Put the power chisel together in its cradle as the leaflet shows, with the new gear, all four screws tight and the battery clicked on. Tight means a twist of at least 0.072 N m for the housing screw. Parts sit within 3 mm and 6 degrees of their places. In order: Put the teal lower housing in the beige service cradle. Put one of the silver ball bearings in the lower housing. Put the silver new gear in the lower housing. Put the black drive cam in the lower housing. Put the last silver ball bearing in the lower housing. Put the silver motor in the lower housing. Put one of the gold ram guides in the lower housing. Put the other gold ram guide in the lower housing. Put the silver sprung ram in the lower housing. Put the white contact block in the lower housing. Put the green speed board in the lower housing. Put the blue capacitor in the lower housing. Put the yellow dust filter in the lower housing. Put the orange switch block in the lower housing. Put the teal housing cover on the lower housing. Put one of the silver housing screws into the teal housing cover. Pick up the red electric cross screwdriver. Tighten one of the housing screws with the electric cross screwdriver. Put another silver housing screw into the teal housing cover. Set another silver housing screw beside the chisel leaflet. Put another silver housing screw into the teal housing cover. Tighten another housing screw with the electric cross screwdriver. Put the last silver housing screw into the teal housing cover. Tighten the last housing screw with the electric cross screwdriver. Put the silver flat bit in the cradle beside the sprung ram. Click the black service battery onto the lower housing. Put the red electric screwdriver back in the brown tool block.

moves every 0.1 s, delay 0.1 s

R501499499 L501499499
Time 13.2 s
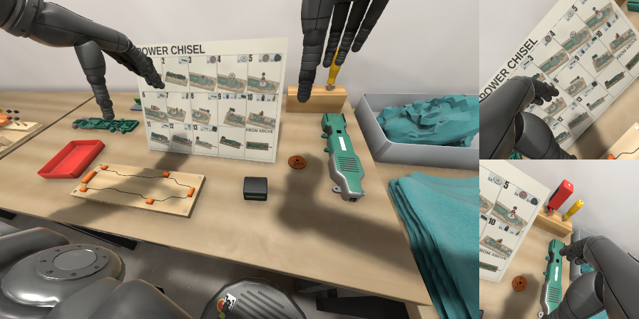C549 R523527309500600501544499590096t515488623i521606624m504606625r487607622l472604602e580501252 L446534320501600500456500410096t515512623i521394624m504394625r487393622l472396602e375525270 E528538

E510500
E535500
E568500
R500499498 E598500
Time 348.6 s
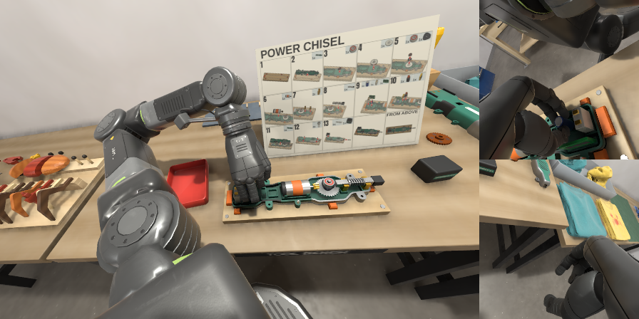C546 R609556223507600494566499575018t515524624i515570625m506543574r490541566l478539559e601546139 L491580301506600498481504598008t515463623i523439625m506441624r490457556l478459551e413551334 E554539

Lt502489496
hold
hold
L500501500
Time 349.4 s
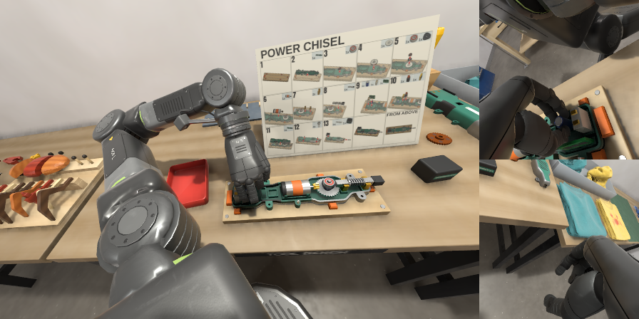C546 R609556223507600494566499575018t515524624i515570625m506543574r490541566l478539559e601546139 L491581301506600498481504598007t515462623i523439625m506441624r490457556l478459551e413551333 E554539

L500500499
hold
hold
hold
L500500500
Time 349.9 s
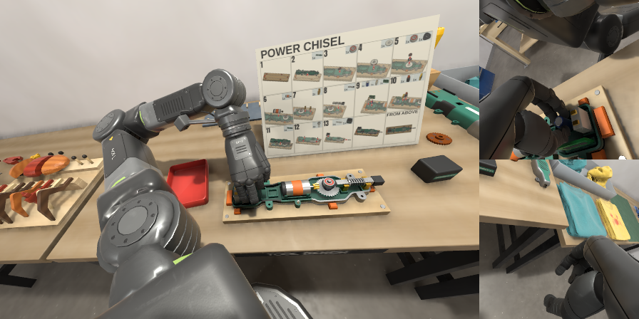C546 R609556223507600494566499575018t515524624i515570625m506543574r490541566l478539559e601546139 L491581301506600498481504598007t515462623i523439625m506441624r490457556l478459551e413551333 E554539

L500501500
hold
hold
L500500499
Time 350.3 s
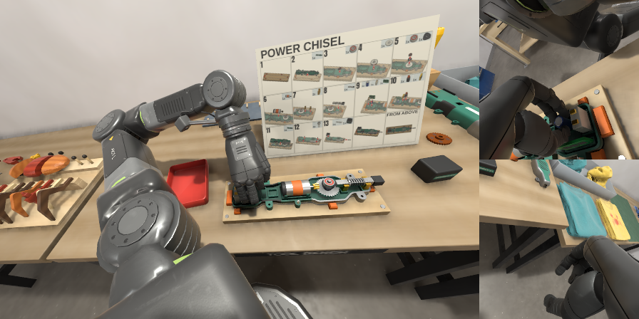C546 R609556223507600494566499575018t515524624i515570625m506543574r490541566l478539559e601546139 L491582301506600498481504598007t515462623i523439625m506441624r490457556l478459551e413552333 E554539

Lt503489496i499508497
hold
hold
L500500500
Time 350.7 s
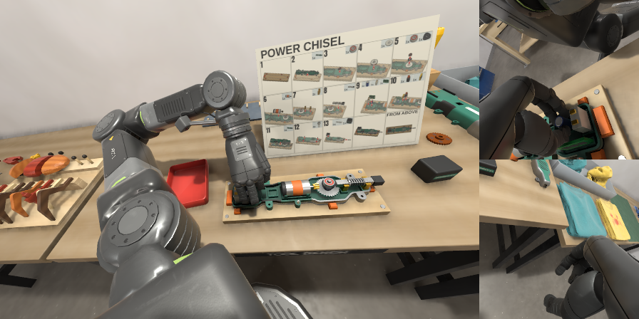C546 R609556223507600494566499575018t515524624i515570625m506543574r490541566l478539559e601546139 L491582301506600498481504598007t516463623i524440625m506441624r490457556l478459551e413552333 E554539

hold
hold
hold
L499500499t501494498i499504499m500502499
Lt499500500i500501500m500501500
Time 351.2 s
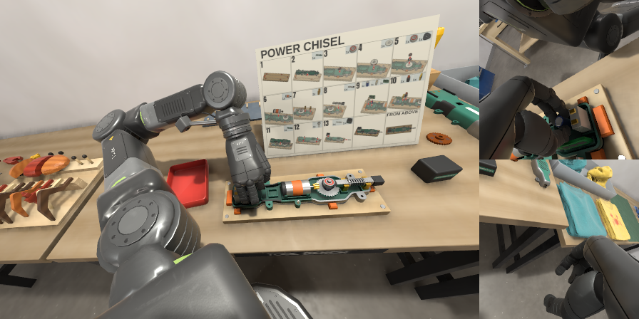C546 R609556223507600494566499575018t515524624i515570625m506543574r490541566l478539559e601546139 L491582301506600498481504598008t516463623i524439625m506441624r490457556l478459551e413552333 E554539

L500499498t500501500i500499500m500499500
L500499498
L500499498t500499500
Li500501500m500501500
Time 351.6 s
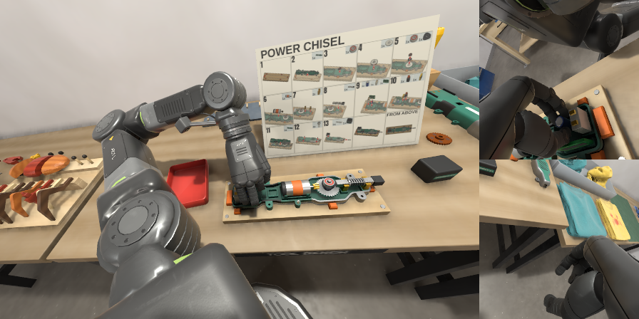C546 R609556223507600494566499575018t515524624i515570625m506543574r490541566l478539559e601546139 L491582300506600498481504598011t515465623i524438625m506440624r490457556l478459551e413552333 E554539

hold
Lt501497499
hold
hold
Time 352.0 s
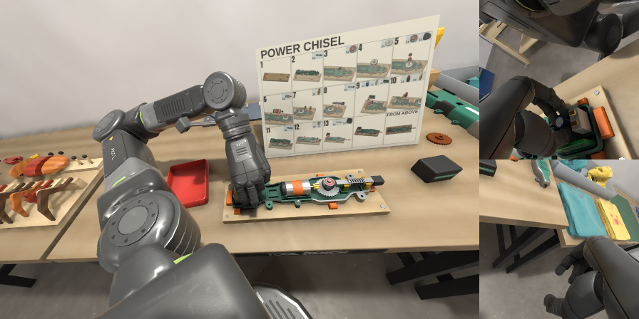C546 R609556223507600494566499575018t515524624i515570625m506543574r490541566l478539559e601546139 L491582300506600498481504598010t516464623i524438625m506440624r490457556l478459551e413552333 E554539

Lt500497499m500501499
Lt500498499i499500499m500500499
Lt500500499i499498499m500498499
Li500498499m500497499
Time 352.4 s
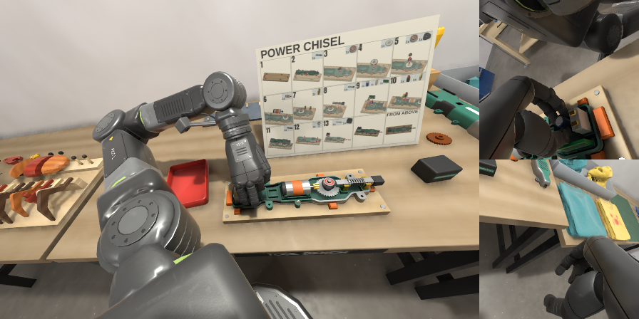C546 R609556223507600494566499575018t515524624i515570625m506543574r490541566l478539559e601546139 L491582300506600498481504598011t516464623i524438625m506439624r490457556l478459551e413552333 E554539

Lt500501500i500498500m500497500
Lm500499501
Li500501501
Lt500501500m500501500
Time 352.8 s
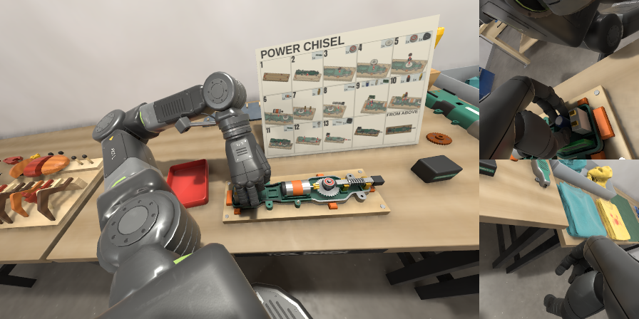C546 R609556223507600494566499575018t515524624i515570625m506543574r490541566l478539559e601546139 L491582300506600498481504598014t516465623i524436625m506437624r490457556l478459551e413552333 E554539

Lt500503501i500500501m500500501r500502503l500500503
Lt500504501i500499500m500499501r501503504l500501503
Lt500504501m500498501r500502506l501502506
L500499499
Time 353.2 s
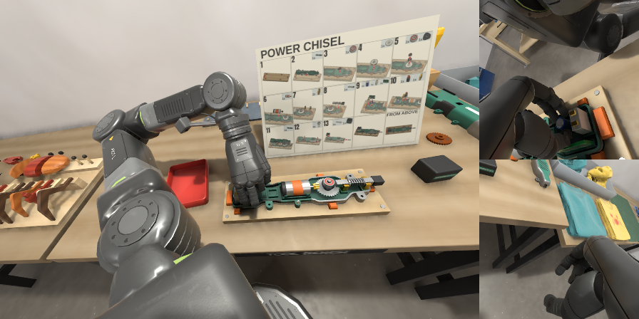C546 R609556223507600494566499575018t515524624i515570625m506543574r490541566l478539559e601546139 L491582300506600498481504598018t516469624i524436625m506436625r490460561l479460556e413552333 E554539

L500496499t500502501r500500504l500500503
L499491500l500500502
L499486500r500500502l500500502
L499482500r500500502
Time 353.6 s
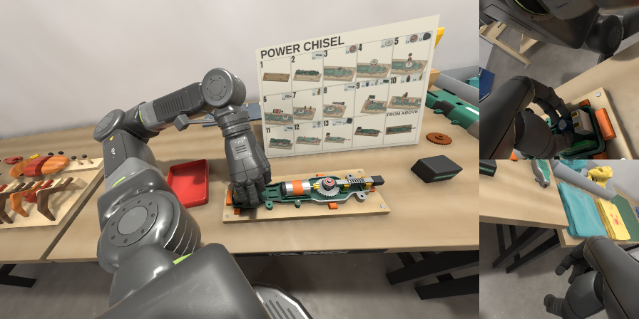C546 R609556223507600494566499575018t515524624i515570625m506543574r490541566l478539559e601546139 L491578300506600498481504598020t515471625i524436625m506435625r490460565l479461559e413551334 E554539

L500478500
L501477500
L501485500
L500494500
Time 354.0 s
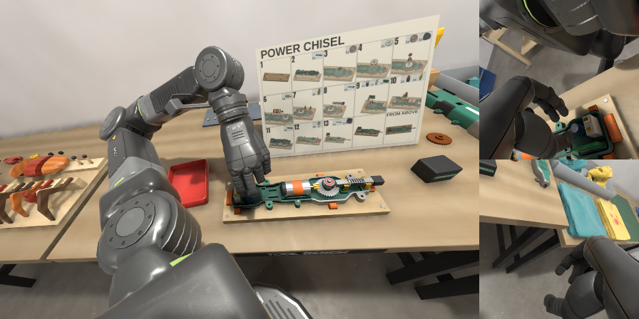C546 R609557223507600494566499575018t515524624i515570625m506543574r490541566l478539559e601546139 L491571300506600498481504598020t515471625i524436625m506435625r490460566l479461559e416551336 E554539

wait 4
L500500499
hold
hold
hold
Lt500502500i500497501
Lt499510502i499487503m500508494
Lt499524502i496473502m499519477
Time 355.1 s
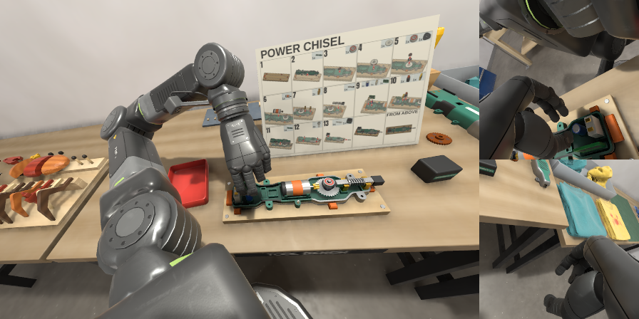C546 R609557223507600494566499575018t515524624i515570625m506543574r490541566l478539559e601546139 L491571300506600498481504598022t515472625i524434626m506436625r490460566l479461559e416551336 E554539

Lt500533499i493467498m500520461
Lt501531496i494473495m500511464
Li498485496m501502475
Lt500509498i497494498m501500488
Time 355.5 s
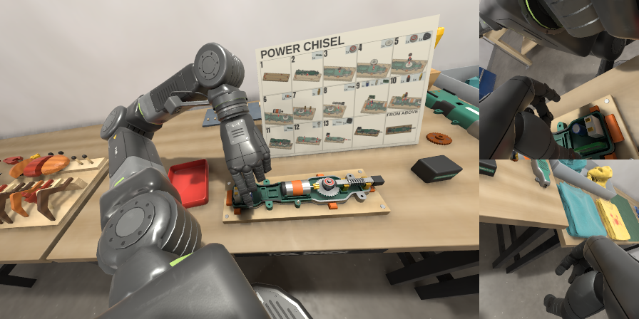C546 R609557223507600494566499575018t515524624i515570625m506543574r490541566l478539559e601546139 L491571300506600498481504598065t515507624i517398625m506457583r490460566l479461559e416551336 E554539

Lm500500494
Li498500500
L499499500t500494502i499507502m500500499
L497499509499497499500t500488502i500514502
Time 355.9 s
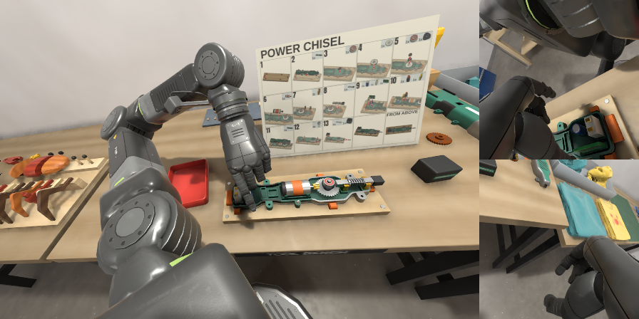C546 R609557223507600494566499575018t515524624i515570625m506543574r490541566l478539559e601546139 L491571300506600498481504598072t515512623i515394624m506457575r490460566l479461559e416551336 E554539

L493499522499494499500t500489501i500516501
L487500535498491499500t500489500i500512500
L482500543498488498500t500491499i500511500
L481498548498487498500t500490500i500512500
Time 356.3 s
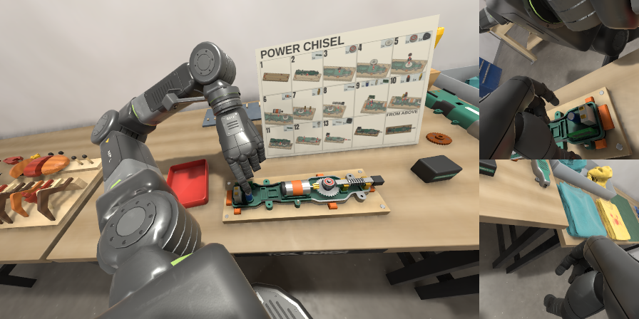C546 R609557223507600495566499575018t515524624i515570625m506543574r490541566l478539559e601546139 L487571311508600496471506596048t515498625i515412625m506457575r490460566l479461559e407551329 E554539

L483496551498486499500t500488500i500506500
L484496551499486499500t500489500i500505500
L485497549499485499500t500498500i500504500
L490496547500484499500i500501500
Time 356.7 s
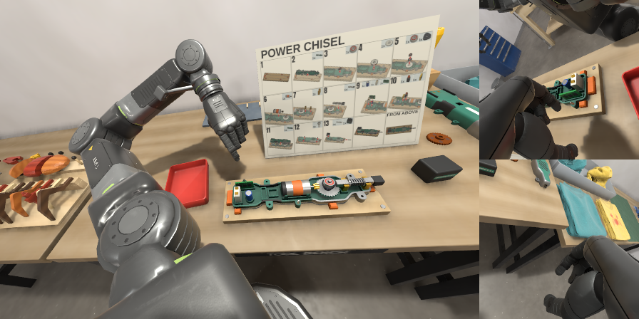C546 R609556223507600495566499575018t515524624i515570625m506543574r490541566l478539559e601546139 L480570332512599495453510588030t515485625i515422625m506457574r490460566l479461559e402551324 E554539

L496497546500482500500t500498500i500501500e504503504
L501498543501481500500t500494499i500506499m500500499
L502500541501481500500t500499500i500501500m500499500
L502499541501481500500t500499500i500499500
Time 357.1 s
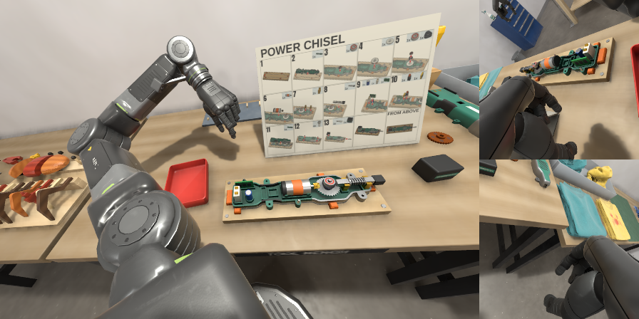C546 R609556222507600494566499575018t515524624i515570625m506543574r490541566l478539559e601545139 L477569350514599497432511572026t515483624i515426625m506457574r490460566l479461559e404551325 E554539

L501499541501481500500m500500501
L501499541502481500500
L501500542502480500500
L505501543501481500500
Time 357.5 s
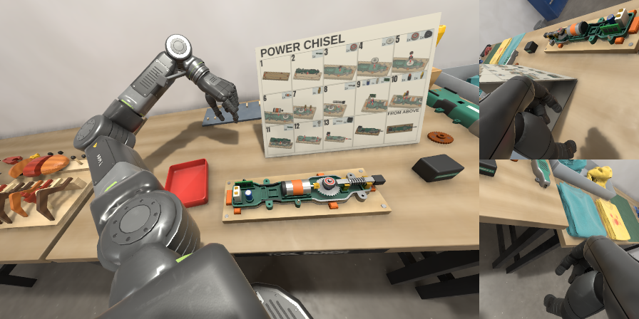C546 R609556222507600494566499575018t515524624i515570625m506543574r490541566l478539559e601545139 L477570368514599502415511551028t515483624i515424625m506457575r490460566l479461559e407550328 E554539

L512501544501481500500
L521501544502481501500
L527500544502482502500
L530499543501483502500
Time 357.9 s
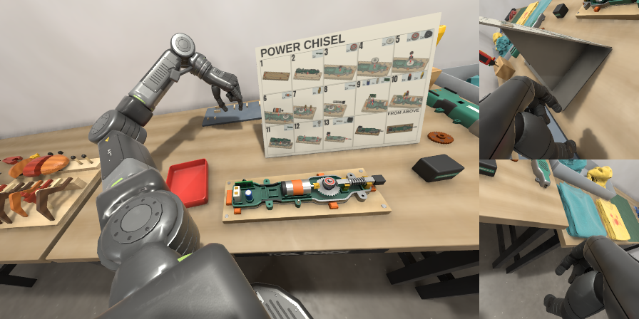C546 R609556222507600494566499575018t515524624i515570625m506543574r490541566l478539559e601545139 L483571389511599506403509524028t515483624i515424625m506457575r490460566l479461559e416551335 E554539

L530500544501483502500e537498521
L530501543502483502500
L532501541502485502500
L539504531502490502500
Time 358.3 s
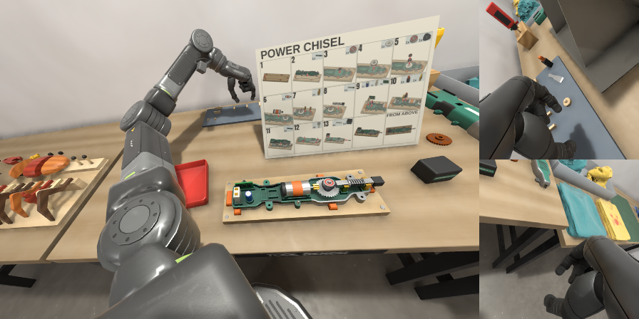C546 R609557223507600494566499575018t515524624i515570625m506543574r490541566l478539559e601546139 L494573405507599508400507503028t515483624i515424625m506457575r490460566l479461559e433552344 E554539

L548505519
L553507509501499501500e543496510
L553508503501501501500
L542505501
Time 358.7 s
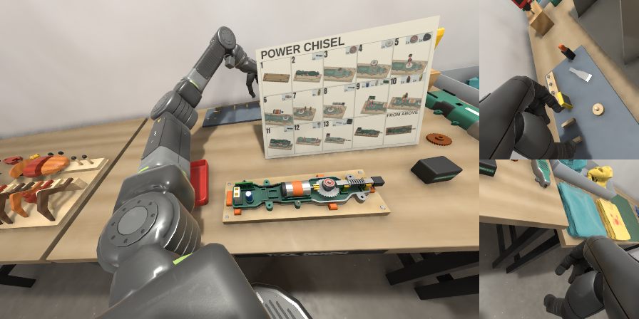C546 R609556222507600494566500575018t515524624i515570625m506543574r490541566l478539559e601546139 L512576413504600509400504497028t515483624i515424625m506457575r490460566l479461559e451549348 E554539

L531502500
L515500500501501500500
L506499499
hold
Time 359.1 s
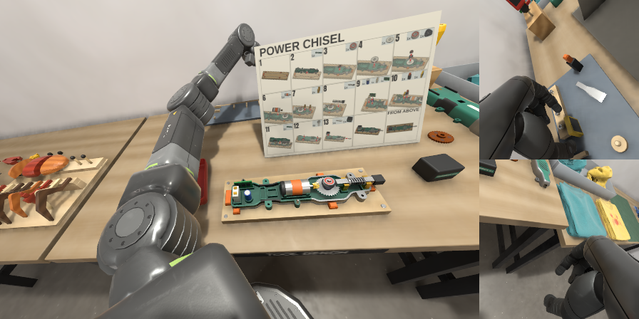C546 R608556222507600494566499575018t515524624i515570625m506543574r490541566l478539559e600545139 L522577414504599510400504499028t515483624i515424625m506457575r490460566l479461559e458549349 E554539

hold
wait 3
L499497499
hold
hold
